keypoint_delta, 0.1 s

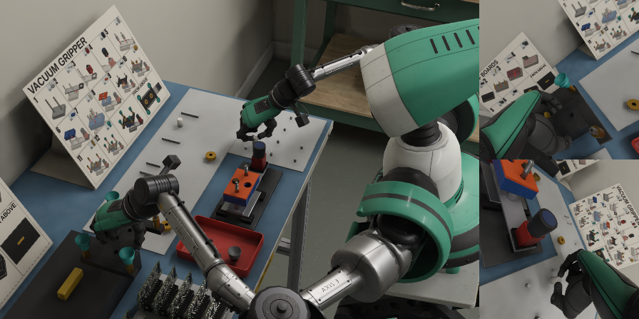R 44 1146 1373, -4 97 24, -98 1 -21, 2, tips 18 33 106, 19 58 108, 7 43 70, -10 40 62, -21 39 56. L -234 1048 933, 1 100 1, 93 -1 -36, 50, tips 15 -13 124, 24 -78 125, 6 -78 126, -10 -42 56, -22 -41 51. Base. Camera 1169, 0 66 75, 100 0 0

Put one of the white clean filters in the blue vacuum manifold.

R500479500495501499504501501t501509495i502489494m500500497r500500497l500500498 L500499500487499505514499495t502469493i499515497m500517495r500500500l500500500 B500500500
